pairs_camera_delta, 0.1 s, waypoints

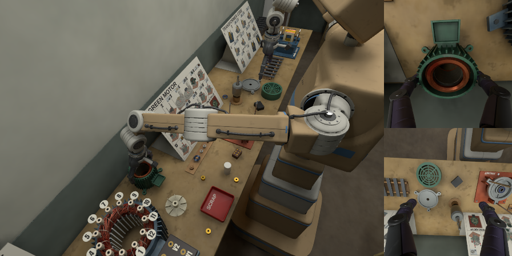R 351 -287 1057, 8 65 76, -49 69 -53, 126, tips 0 -72 146, 0 72 146. L -208 170 914, -7 58 81, -48 69 -54, 106, tips 0 62 146, 0 -61 147. Base. Camera 862, -9 -65 -76

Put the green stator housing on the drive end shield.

R: position x=+0 y=+0 z=+0 rotation rx=-0.1 ry=-0.2 rz=+0.2 thumb thumb_x=+0 thumb_y=+0 thumb_z=+0 index index_x=+0 index_y=+1 index_z=+0 | L: position x=-2 y=-5 z=-7 rotation rx=+0.5 ry=-0.2 rz=+0.2 grip=-15 thumb thumb_x=+0 thumb_y=-41 thumb_z=-3 index index_x=+0 index_y=+61 index_z=-11 | base forward=+1 left=+0 turn_left=+0.0
